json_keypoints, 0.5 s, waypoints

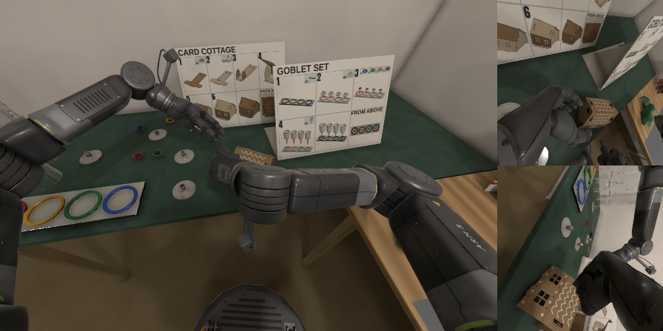R 447 58 111, 72 -19 -67, 21 98 -5, 0, tips 21 44 80, 18 46 124, 6 43 74, -10 40 66, -22 39 59. L 555 127 148, -55 -74 -39, -74 22 63, 51, tips 15 -18 124, 21 -83 126, 4 -85 125, -13 -83 121, -28 -85 109. Base. Head 3 40. Camera 164 6 472, 64 4 -77, 5 -100 -1
{"right": {"points": [360.4, 81.2, 191.4, 444.5, 48.4, 111.6, 448.7, 67.9, 110.6], "thumb": [20.7, 43.9, 80.4], "index": [17.6, 45.5, 123.7], "middle": [6.1, 43.4, 74.0], "ring": [-10.3, 40.1, 65.9], "little": [-21.9, 38.8, 59.5]}, "left": {"points": [621.6, 215.3, 194.9, 529.1, 134.6, 170.6, 581.6, 118.9, 125.8], "thumb": [15.5, -18.1, 124.3], "index": [20.6, -82.9, 125.5], "middle": [4.3, -84.7, 125.2], "ring": [-12.6, -83.4, 121.4], "little": [-27.7, -84.6, 109.2]}, "base": [0.0, 0.0, 0.000], "head": [0.053, 0.699]}

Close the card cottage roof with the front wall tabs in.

{"right": {"points": [419.2, 75.1, 238.5, 483.9, 45.4, 141.3, 488.4, 64.9, 140.4], "thumb": [20.8, 44.4, 80.5], "index": [16.8, 47.0, 124.1], "middle": [6.0, 43.5, 73.8], "little": [-21.8, 38.6, 59.8]}, "left": {"points": [597.9, 246.8, 143.5, 522.6, 147.2, 149.2, 571.5, 131.8, 102.5], "thumb": [14.8, -14.5, 124.8], "index": [20.6, -79.3, 125.6], "middle": [4.4, -79.0, 125.0], "ring": [-12.6, -79.8, 121.4], "little": [-27.6, -81.9, 109.2]}, "base": [0.1, 0.0, 0.000]}
